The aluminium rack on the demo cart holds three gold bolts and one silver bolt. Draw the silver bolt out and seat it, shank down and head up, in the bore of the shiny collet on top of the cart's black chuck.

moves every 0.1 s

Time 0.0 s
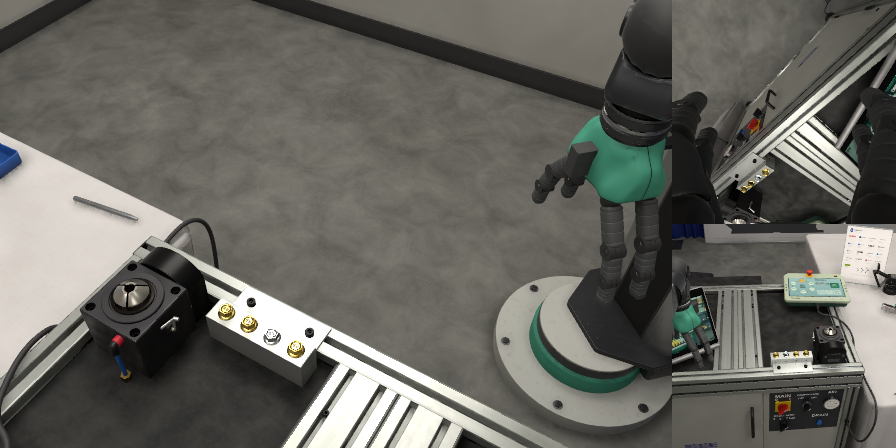C547 R564629365500600500524500403126t518426647i518574647m482574647r482426647e579568386

Rt500501500i500499500m500499500r500501500
R494500501500500501500t500509500i500491500m500491500r500509500
R485500501500501503500t500512500i500488500m500488500r500512500
R474500502499502506500t500511500i500489500m500489500r500511500
R465499503499502509500t500507499i500490499m500490499r500510499
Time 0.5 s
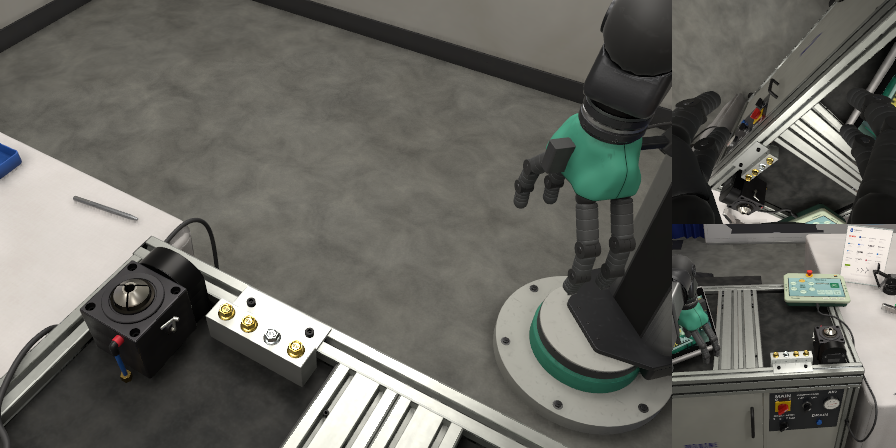C547 R555629366494600499522501402105t518439647i518561647m482561647r482439647e575568386

R457498504499502510500t500506500i500489500m500489500r500511500
R450497505499503511500t500505500i500489500m500489500r500511500
R447496505498503511500t500506500i500488500m500488500r500512500
R447496505498503510500t500507500i500489500m500489500r500511500
R448495505499503509500t500508500i500489500m500489500r500511500
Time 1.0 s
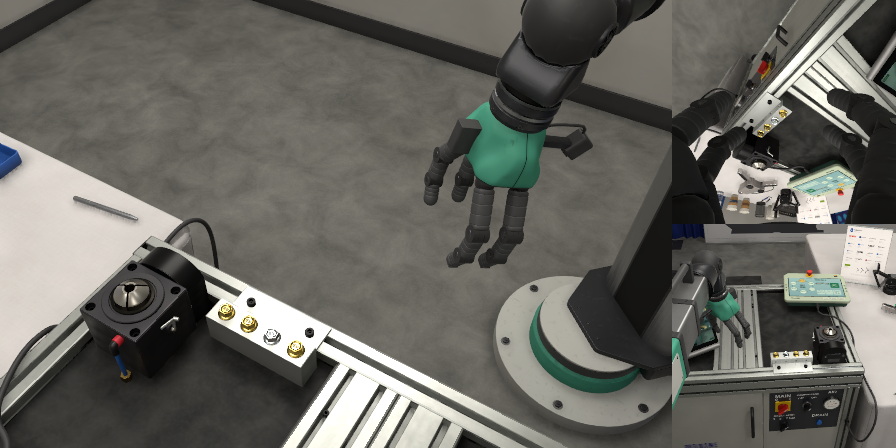C547 R527627369475597497516502401078t518449647i518543647m482543647r482457647e561568389

R447495505499503509500t500509500i500495500m500495500r500505500
R447496505498503507500t500509500i500495500m500495500r500505500
R447496505498503505500t500509500i500496500m500496500r500504500
R452497504499502504500t500500499i500498500m500498500r500502500
R460498504499502503500t500508499i500484497m500484497r500516497
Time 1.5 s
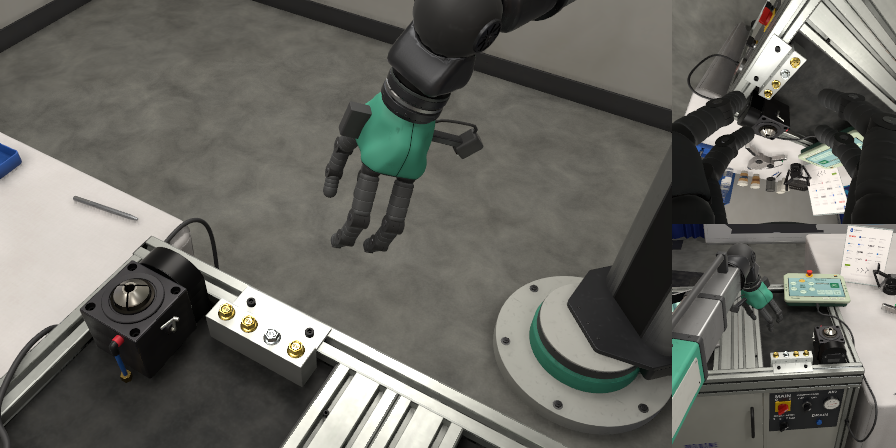C547 R499625371465594496511500401061t518459646i518537647m482537647r482463647e541568390

R471499503t500504500i500498500m500498500r500502500
R481499502500501501500t500511499i500487498m500487498r500513498
R490499501t500500501i500506501m500506501r500494501
hold
R499500500
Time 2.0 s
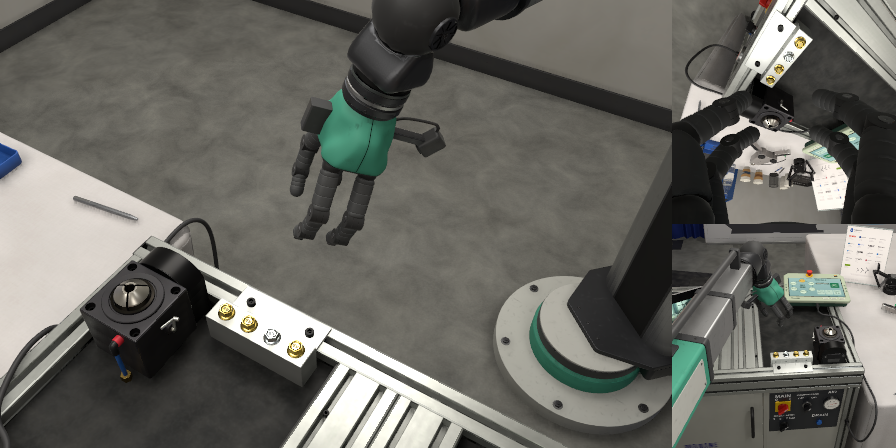C547 R491625372464593497510500400052t518465647i518533646m482533646r482467646e533568390

R500500500t500499500
hold
R500502500r500499500
R500506500e500506500
R500512500e500512500
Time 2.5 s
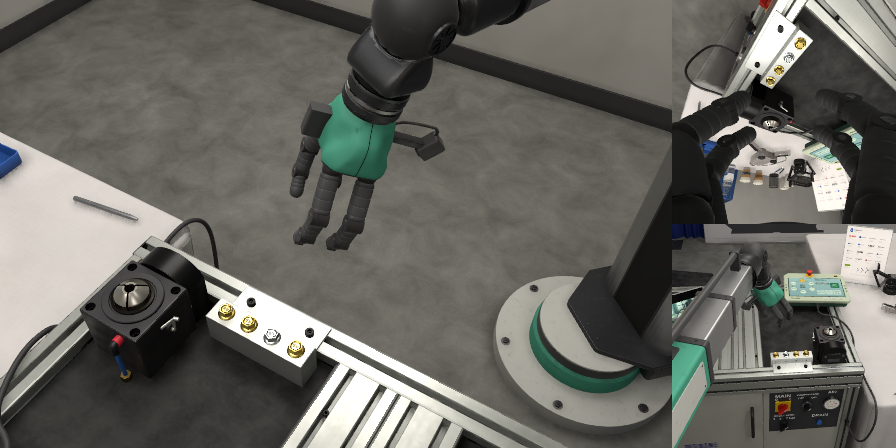C547 R491627372464593497510500400055t518464647i518535647m482535647r482465647e533569390

R500518500e500517500
R500523500e498521500
R500528500e497522499
R500529500e496522499
R500527500e498522499
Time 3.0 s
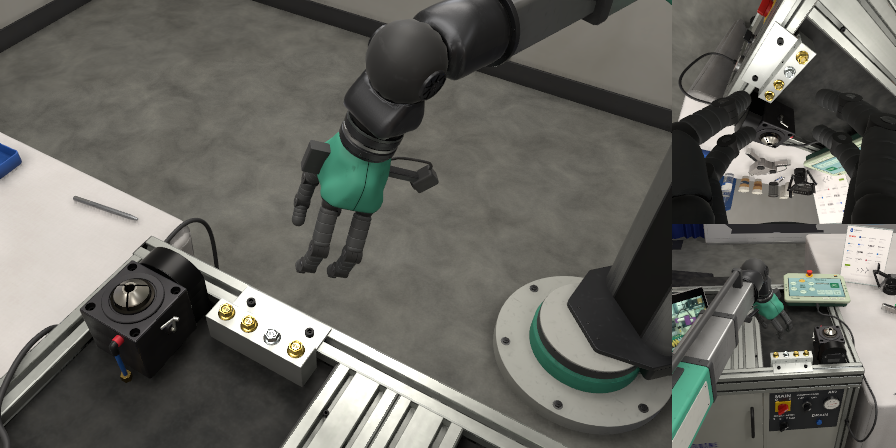C547 R491639372466594497510500400055t518464647i518535647m482535647r482465647e532580390

R500527500e499522500
R500527500e500522500
R500528500e499521500
R500527500e500521500
R500527500e500521500
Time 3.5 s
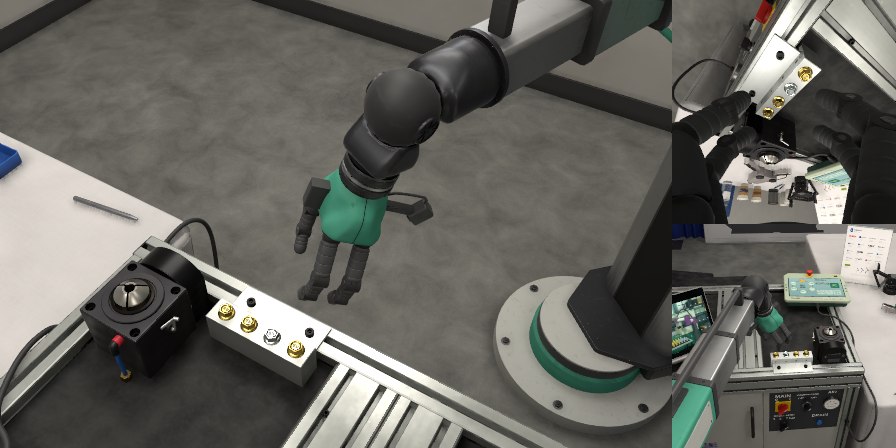C547 R491652372466594497510500400055t518464647i518535647m482535647r482465647e532593390

R500527500e500522500
R500527500e499522500
R500527500e500521500
R500526500e500521500
R500524500e501521500
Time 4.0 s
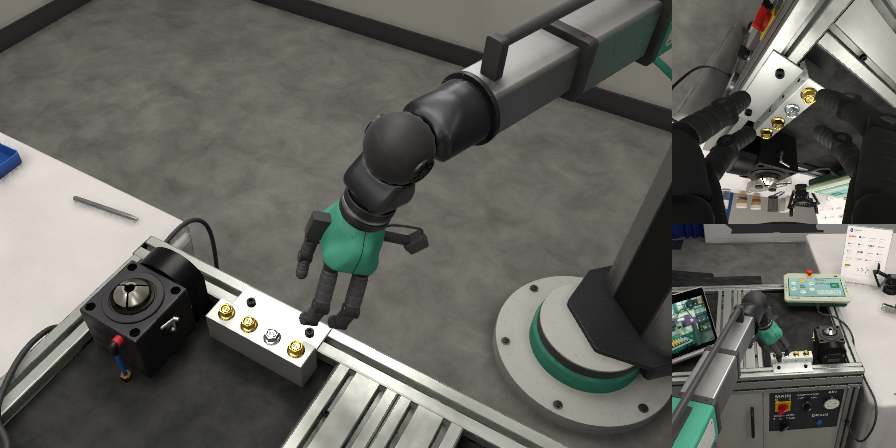C547 R491664372465594497510500400055t518464647i518535647m482535647r482465647e532605390

R500519500e503520500
R500512500e502512500
hold
hold
R493499498t500502500i500498500m500498500r500502500
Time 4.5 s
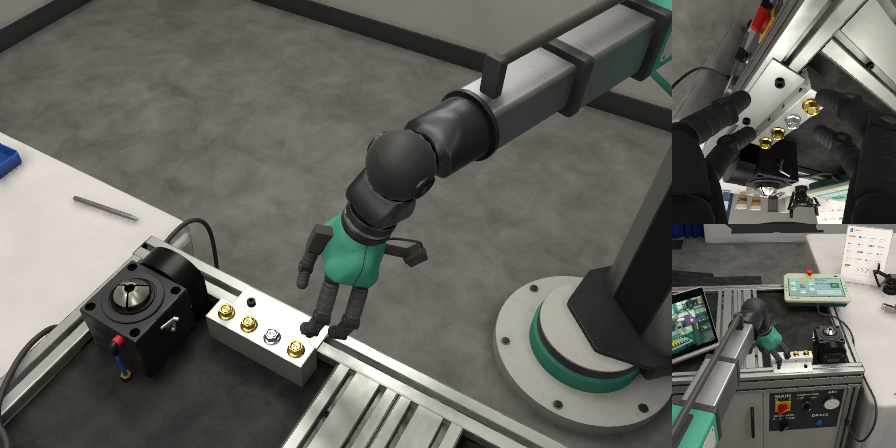C547 R491668372464593497510500400055t518464647i518535647m482535647r482465647e533611390

R485500496t500510500i500490500m500490500r500510500
R475500494t500512500i500488500m500488500r500512500
R470500492t500509498i500488498m500488498r500512498
R469500492t500503500i500498500m500498500r500502500
R473500493500499500500t500507498i500491498m500491498r500509498
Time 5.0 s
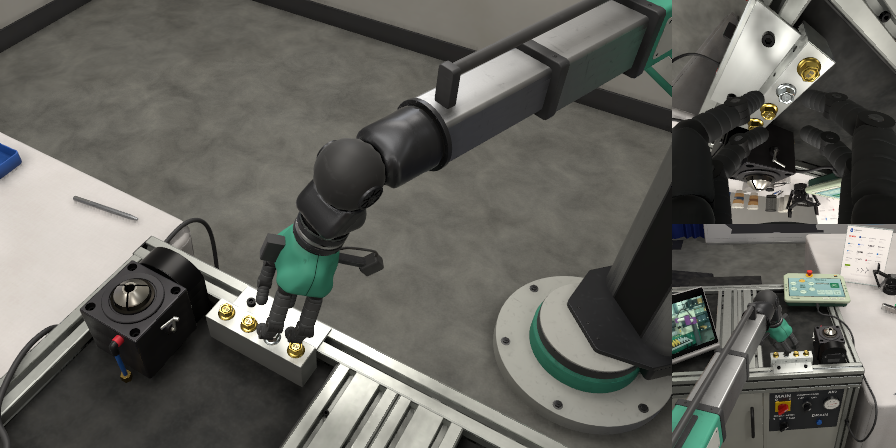C547 R476668368464593496510500401031t518476646i518523646m482523646r482477646e520611386

R480500496t500517495i500478492m500478492r500522492
R487500497t500503499i500495499m500495499r500505499
Rt500493502i500508503m500508503r500492503
hold
Rt500495502
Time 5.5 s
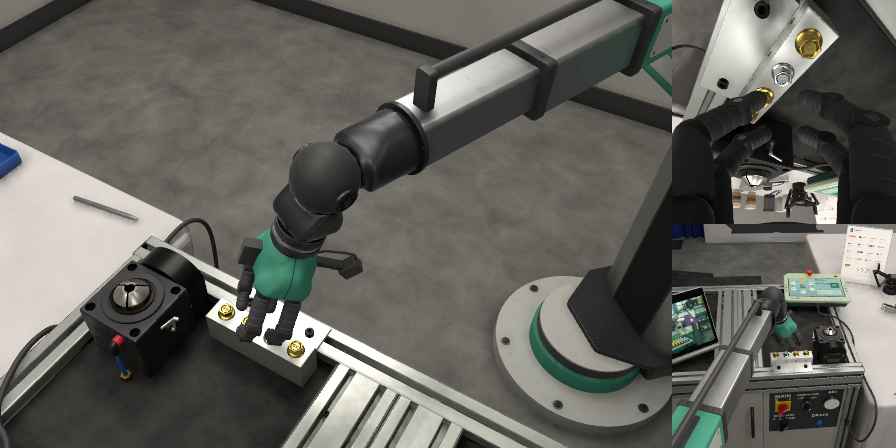C547 R472668367464593496511500401028t518478646i518521646m482521646r482479646e514611385

R500500500
hold
R500505500e500505500
R500512500e500512500
R500517500e500517500
R500516500e500516500
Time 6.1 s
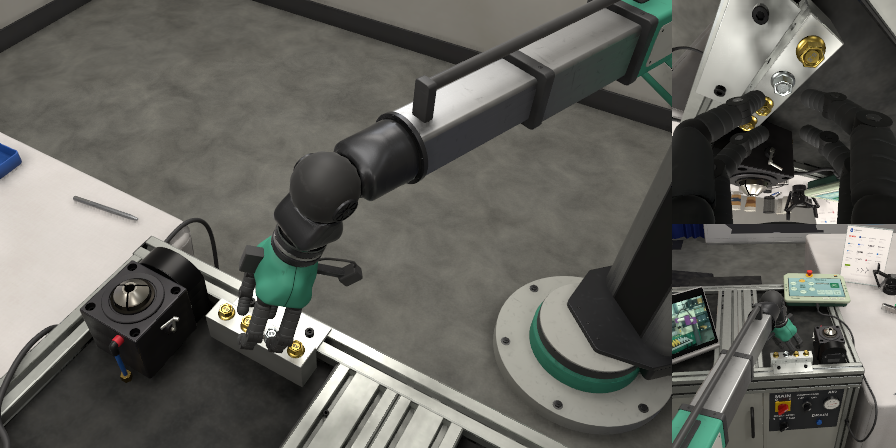C547 R472673367464593496511500401029t518477647i518522647m482522647r482477647e514615385

R500509500e500509500
hold
hold
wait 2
Rt500507500i500493500m500493500r500507500
Rt500505500i500496500m500496500r500504500
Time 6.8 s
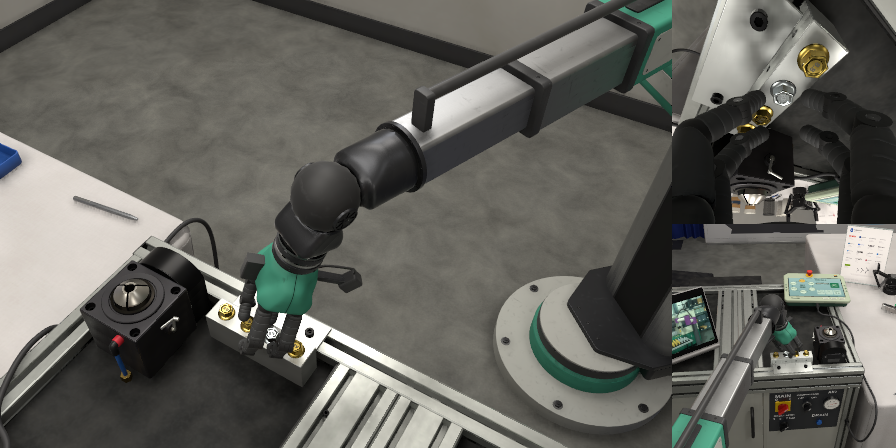C547 R472675367464593496511500401027t518479647i518521647m482521647r482478647e514618385

Rt500506498i500491497m500491497r500509497
Rt500505500i500495500m500495500r500505500
hold
Rt500498501i500503501m500498501r500502501
Rt500502499i500497499
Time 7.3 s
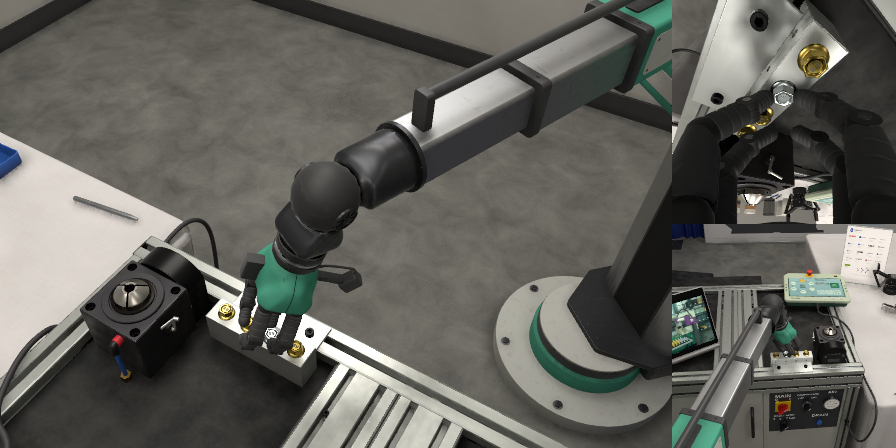C547 R472675367464593496511500401017t518484647i518516647m482513647r482486647e514618385

Rt500508497i500489496m500491496r500509496
Rt500514494i500480492m500483492r500517492
Rt500516493i500478490m500481491r500518491
Rm500487494r500513494
R500499500
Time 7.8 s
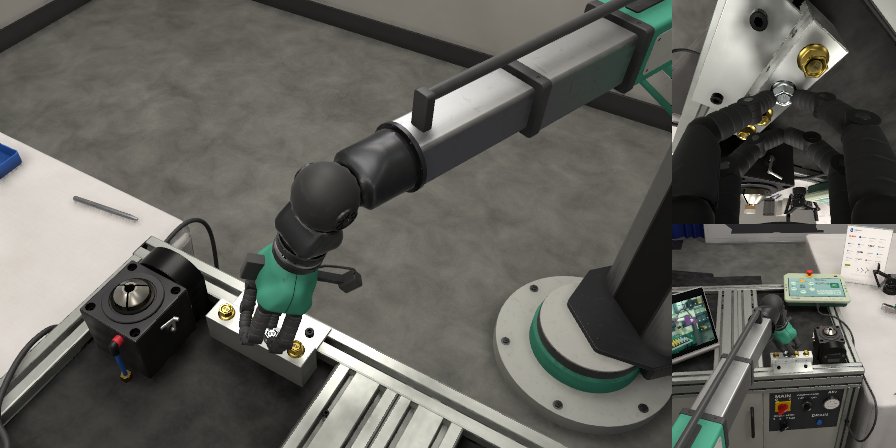C547 R472675367464593496511500401011t518487646i518514646m482505643r482494643e514618385

R500494500e500494500
R500487500e500487500
R500480500e501482500
R500474500e503478501
R500471500e504478501
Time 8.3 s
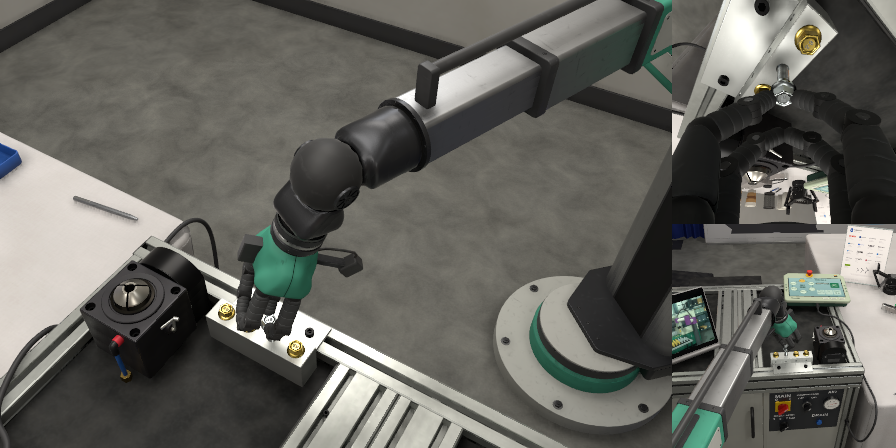C547 R472666367463593496511500401011t518487646i518514646m482505643r482494643e514610385

R500472500e503478501
R500473500e501479500
R500474500e500479500
R500473500e501478501
R500474500e501479501
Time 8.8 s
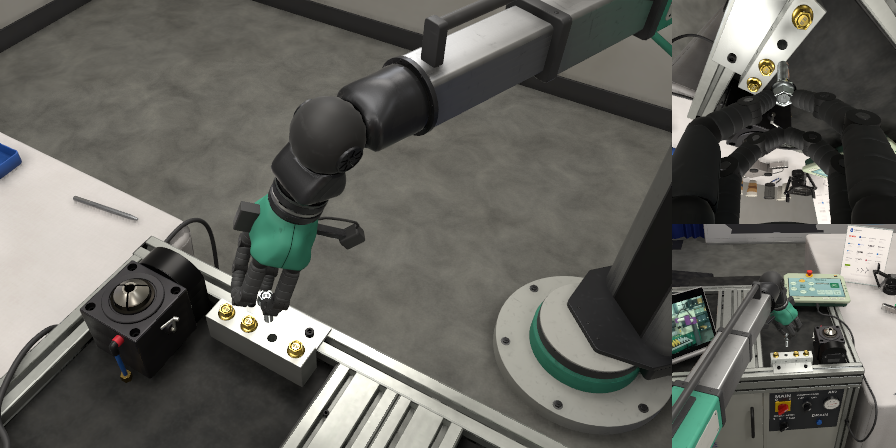C547 R472653367463593496511500401011t518487646i518514646m482505643r482494643e515597385

R500475500e500479500
R500480500e497479500
R500488501e497487500
hold
hold
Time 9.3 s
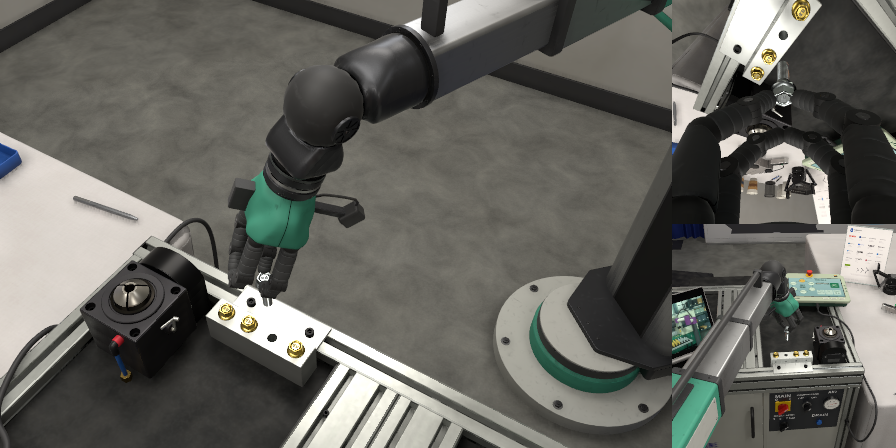C547 R472646367464593496511500401011t518487646i518514646m482505643r482494643e514589385

hold
hold
R493500501
R485500502
R477500504
R471500506
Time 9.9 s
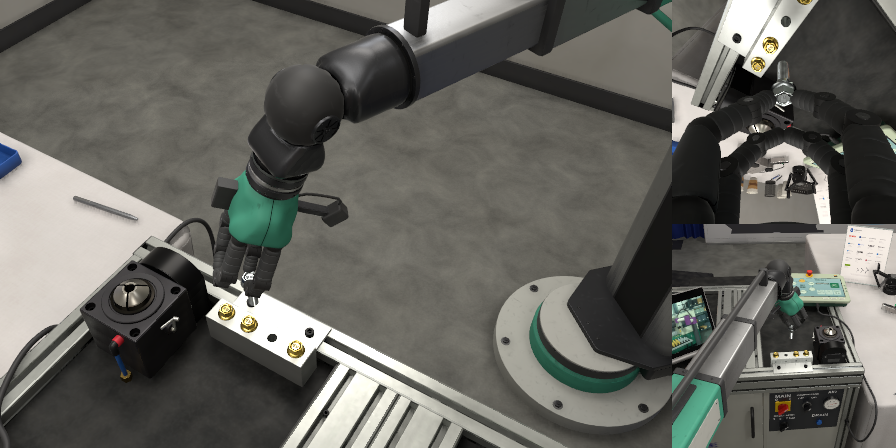C547 R466647368464593496511500401011t518487646i518514646m482505643r482494643e508589385

R464500507
R461500507
R460500508
R460499508
R460499508
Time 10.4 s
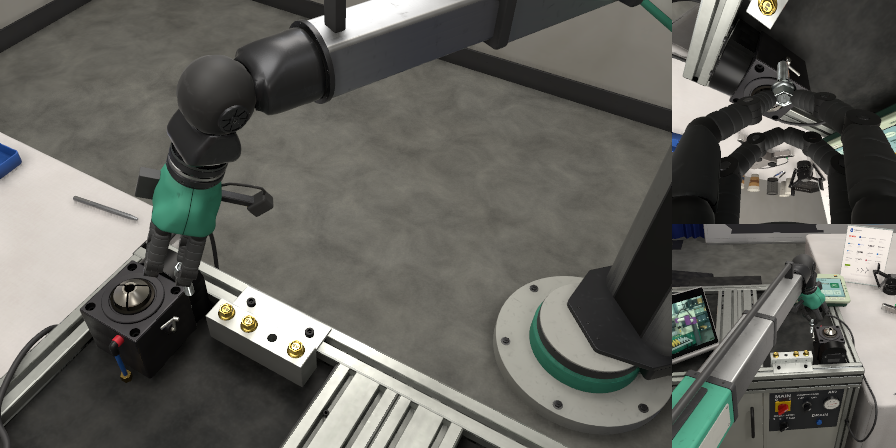C547 R445646372464593496511500401011t518487646i518514646m482505643r482494643e488589388

R461500507
R467500506
R473500505
R482500504
R488500502
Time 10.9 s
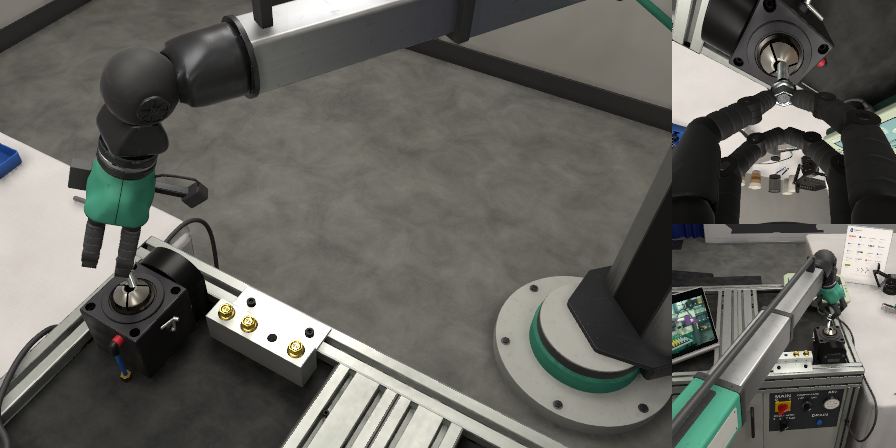C547 R428646375465593496511500401011t518487646i518514646m482505643r482494643e472589390

R495500501
hold
R500500501
hold
hold
hold
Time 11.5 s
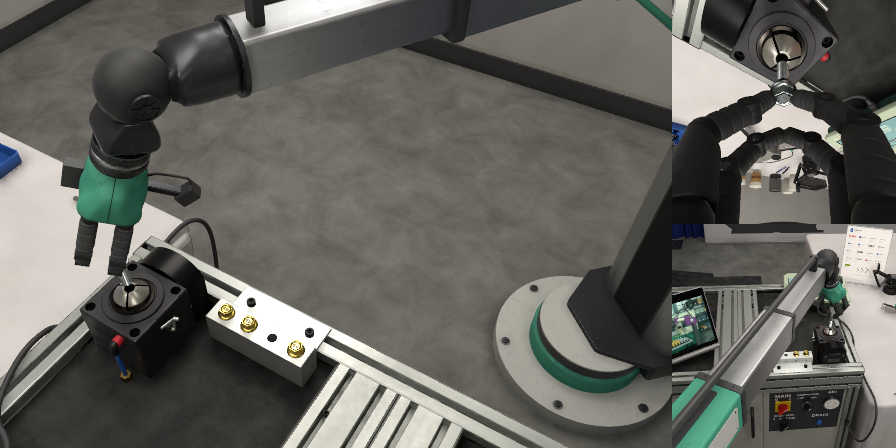C547 R427646376464593496511500401011t518487646i518514646m482505643r482494643e471589390

R499500501
hold
R499500501
hold
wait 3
R500501500
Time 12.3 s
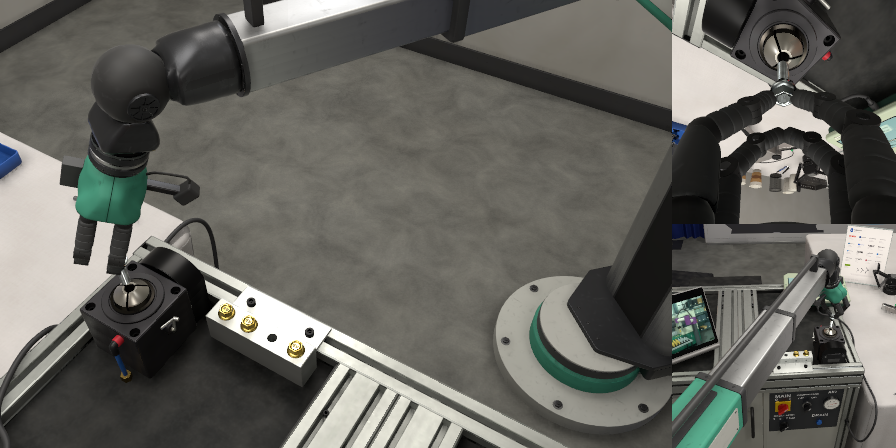C547 R426646376464593496511500401011t518487646i518514646m482505643r482494643e470589390

hold
R500501500
R500502500
R500503500
R500503500
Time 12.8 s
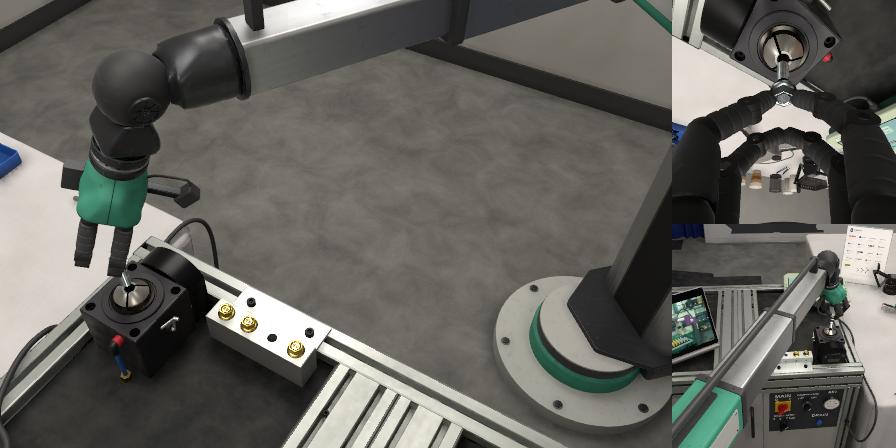C547 R426648376464593496511500401011t518487646i518514646m482505643r482494643e470590390

R500502500
R500503500
R500504500
R500504500
R500504500
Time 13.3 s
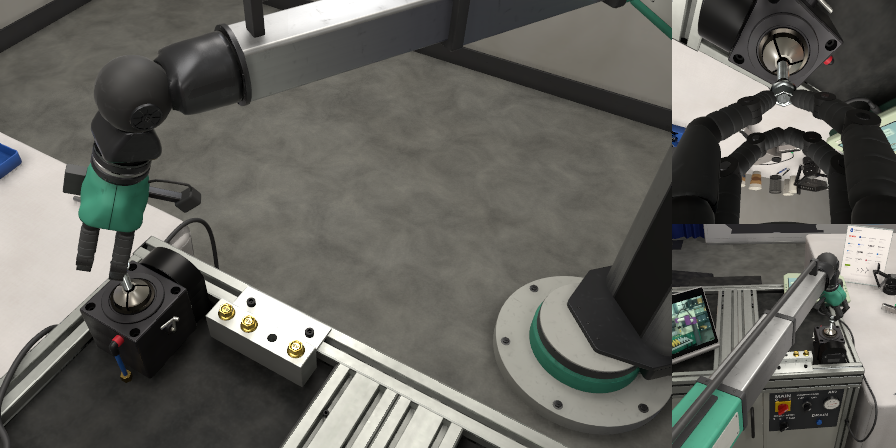C547 R426649376464593496511500401011t518487646i518514646m482505643r482494643e470592390

R500505500
R500505500
R500505500
R500505500
R500505500
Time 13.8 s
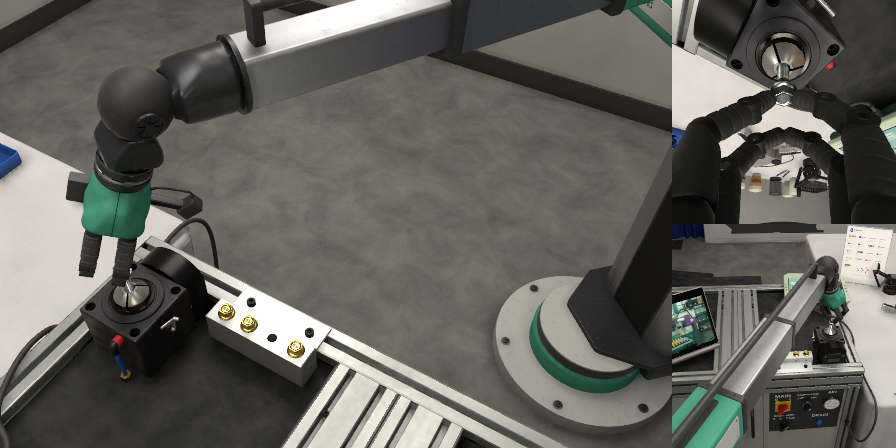C547 R426652376464593496511500401011t518487646i518514646m482505643r482494643e470595390

R500505500
R500505500
R500505500
R500505500
R500505500
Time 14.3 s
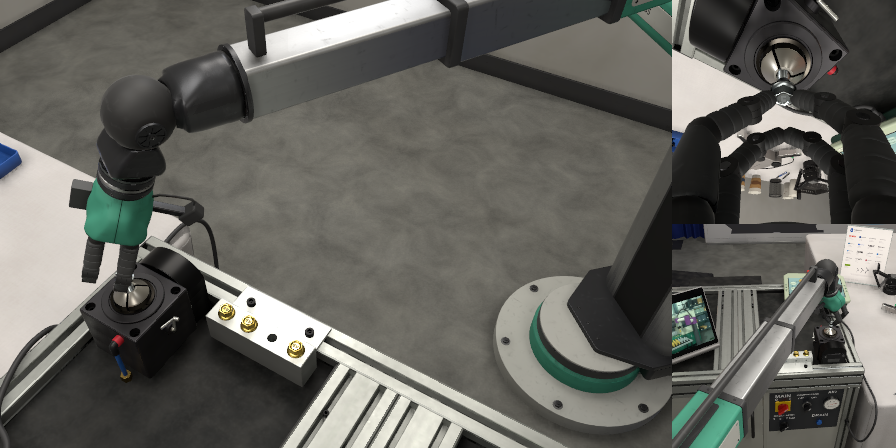C547 R426655376464593496511500401011t518487646i518514646m482505643r482494643e470597390

R500505500
R500504500
R500504500
R500504500
R500504500
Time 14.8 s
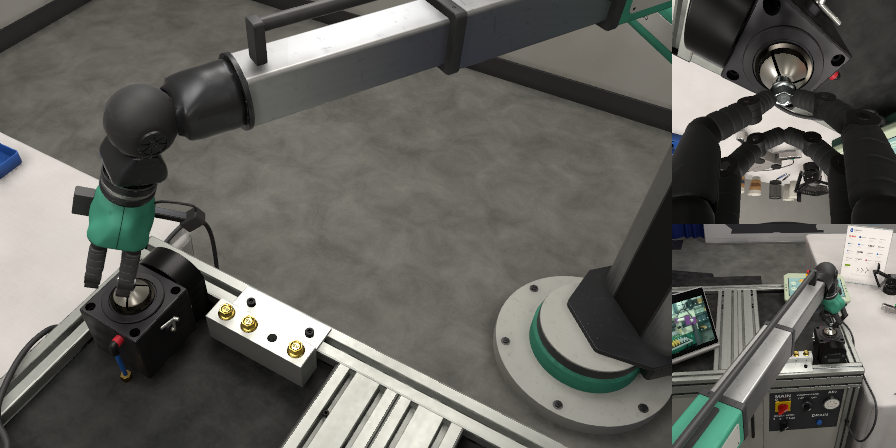C547 R426657376464593496511500401011t518487646i518514646m482505643r482494643e470600390

R500504500t500514494i500478490
R500503500
R500503500
R500503500
R500500500
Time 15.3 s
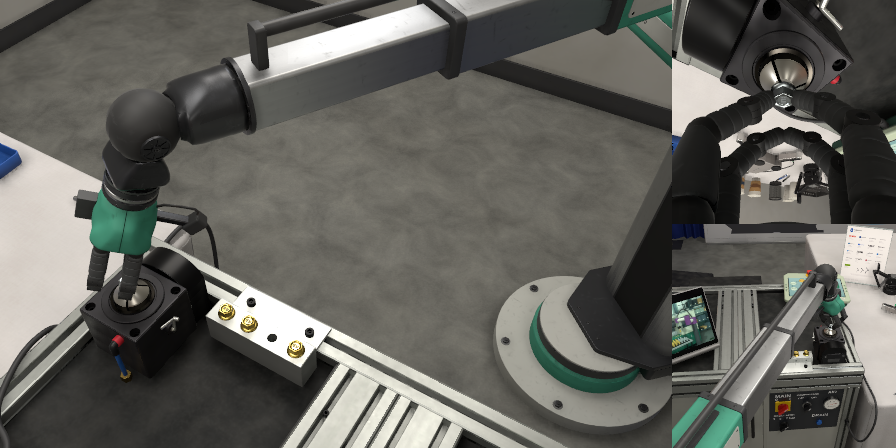C547 R426659376464593496511500401011t518487646i518513646m482505643r482494643e470602390

hold
hold
hold
hold
Rt500512495i500483492m500490495r500510495
Rt500504499i500493498m500496499r500504499
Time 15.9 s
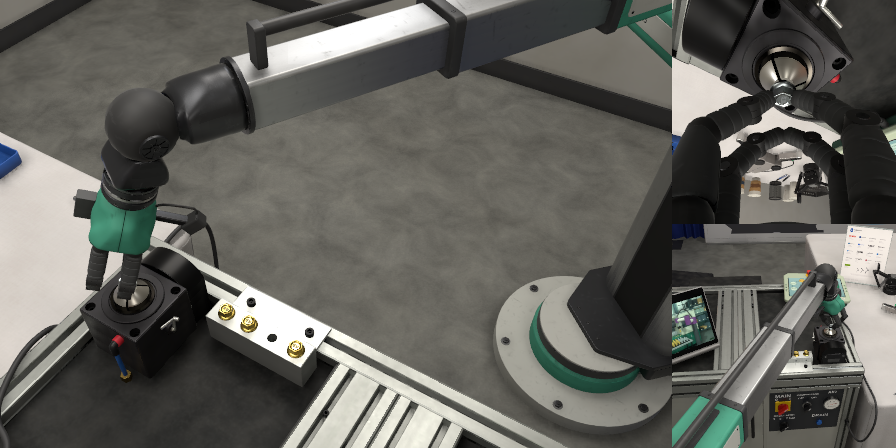C547 R426658376464593496511500401011t518486646i518513646m482505643r482494643e470601390

Rt500499500i500501500m500501500r500499500
Rt500498500i500502500m500502500r500498500
Rt500497500i500503500m500503500r500497500
Rt500496500i500504500m500504500r500496500
Rt500491500i500510500m500514502r500486502
Rm500515502r500486502
